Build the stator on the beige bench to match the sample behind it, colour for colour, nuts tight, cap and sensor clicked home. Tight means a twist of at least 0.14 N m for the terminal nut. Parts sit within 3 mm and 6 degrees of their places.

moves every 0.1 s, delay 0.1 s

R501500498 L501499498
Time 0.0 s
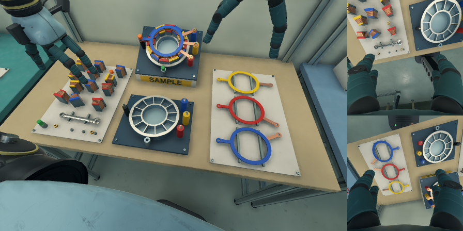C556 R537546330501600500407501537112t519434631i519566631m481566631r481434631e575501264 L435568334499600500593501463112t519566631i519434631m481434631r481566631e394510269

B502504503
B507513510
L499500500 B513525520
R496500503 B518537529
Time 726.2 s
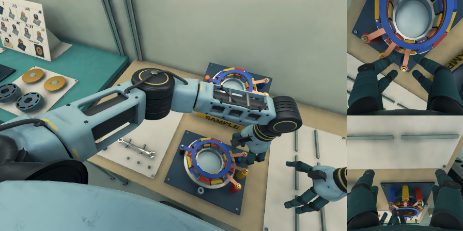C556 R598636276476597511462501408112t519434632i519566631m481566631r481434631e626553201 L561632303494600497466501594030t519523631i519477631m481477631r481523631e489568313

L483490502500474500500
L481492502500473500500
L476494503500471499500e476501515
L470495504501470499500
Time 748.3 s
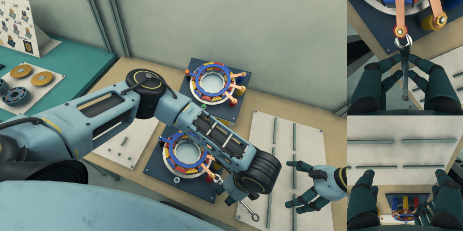C556 R598635276476597511462501408112t519434632i519566631m481566631r481434631e626552201 L547642274500600499578501563010t519512631i519487631m481489631r481513630e484571315

hold
L497499501
L497499500
L498499500
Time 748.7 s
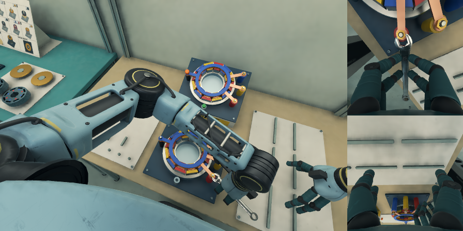C556 R598635276476597511462501408112t519434632i519566631m481566631r481434631e626552201 L546642275499600499578501563010t519512631i519487631m481489631r481513630e483571315

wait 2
L498500500
L497500500
L496500501
L496500501
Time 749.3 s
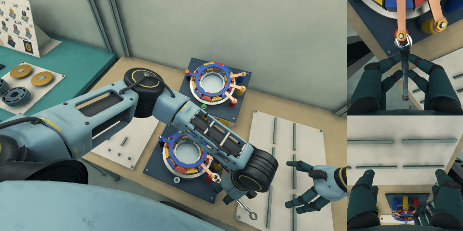C556 R598635276476597511462501408112t519434632i519566631m481566631r481434631e626552201 L546642275499600499578501563010t519512631i519487631m481489631r481513630e483571316

L495500501
L495500501
L496500501
L497499501
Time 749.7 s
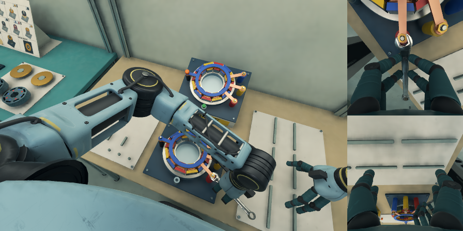C556 R598635276476597511462501408112t519434632i519566631m481566631r481434631e626552201 L545643276499600499578501563009t518513631i519487631m481489631r481513630e482571316

L498499501
hold
hold
L497500499500502500500
L496500498500505500500t500486494r500479489
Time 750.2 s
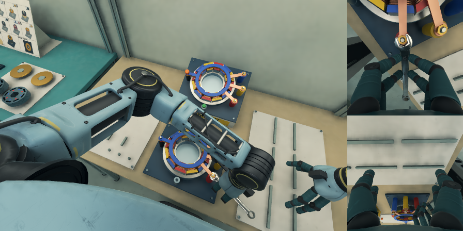C556 R598635276476597511462501408112t519434632i519566631m481566631r481434631e626552201 L545642276499600499578501563009t518512631i519487631m481489631r481513630e482571316

L494500498500508500500
L494500498500511500500
L493500497500512499500
L493500497500512499500
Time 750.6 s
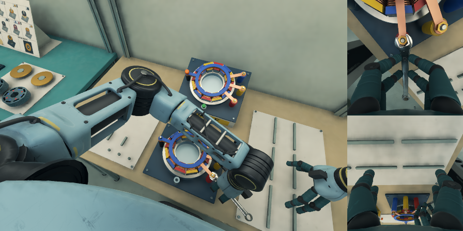C556 R598635276476597511462501408112t519434632i519566631m481566631r481434631e625552202 L543643275499600499584501555009t518512631i519487631m481489631r481513630e481571317

L494500498500511500500
L495500499500508500500
L496500499500505500500
hold
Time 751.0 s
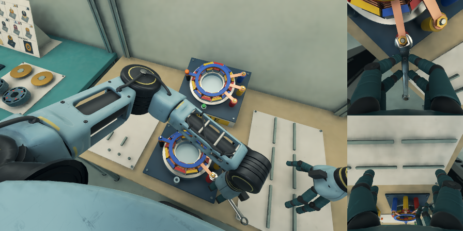C556 R598635276476597511462501408112t519434632i519566631m481566631r481434631e626552202 L542643275499600499589501546009t518513631i519487631m481489631r481513630e481570317

hold
hold
L497500500500502500500
L496500500500505500500
L495500499500508500500
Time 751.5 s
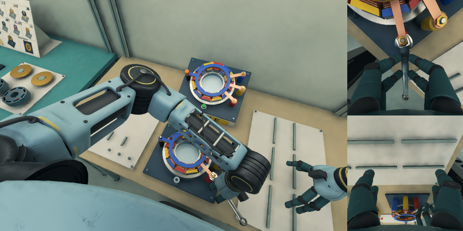C556 R598635276476597511462501408112t519434632i519566631m481566631r481434631e625552202 L542643275499600499590501544009t518513631i519487631m481489631r481513630e481570318

L493500499500510500500
L493500499500512500500
L493500499500512500500
L493500499500511500500
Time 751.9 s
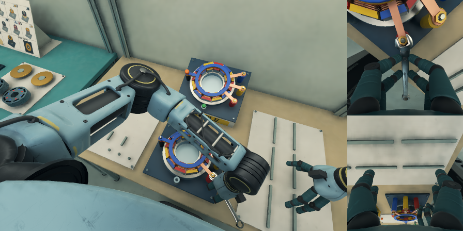C556 R598635276476597511462501408112t519434632i519566631m481566631r481434631e625552202 L541643274499600499594501534009t518513631i519487631m481489631r481513630e481569318

L494499500500508500500
hold
hold
L498500501
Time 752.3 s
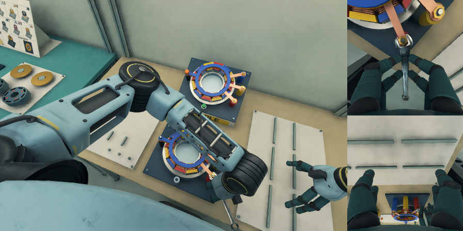C556 R598635276476597511462501408112t519434632i519566631m481566631r481434631e626552202 L540643274499600500596501526009t518513631i519487631m481489631r481513630e480569318

hold
hold
L497500500500503500500
L496500499500505500500
L495500499499508500500
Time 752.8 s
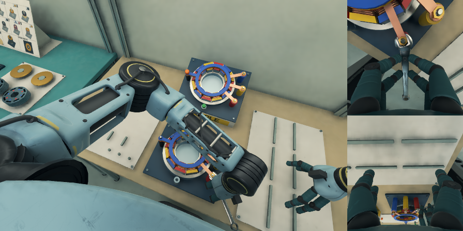C556 R598635276476597511462501408112t519434632i519566631m481566631r481434631e626552202 L540643274499600500597501525009t518512631i519487631m481489631r481513630e481569318

L494500499499510500500
L493500500500512500500
L493500500500512499500
L493500500500511499500i500522489
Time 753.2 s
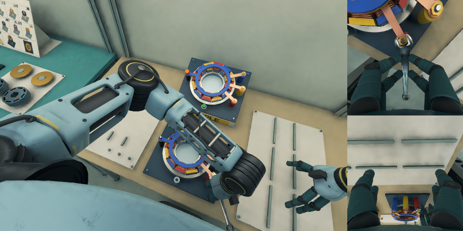C556 R598635276476597511462501408112t519434632i519566631m481566631r481434631e626552202 L538643273499600499599501514009t518512631i519487631m481489631r481513630e480568319

L494500500500508500500
L496500501500505500500
hold
hold
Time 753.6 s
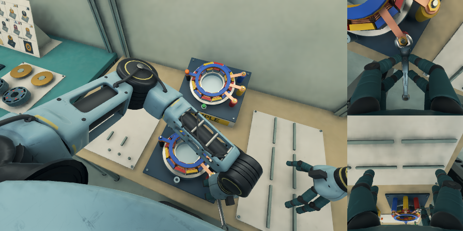C556 R598635276476597511462501408112t519434632i519566631m481566631r481434631e626552202 L537643273499600500600501506009t518513631i519487631m481489631r481513630e479568319

hold
L497500501500503500500
L496500501500505500500
L495500500500508500500
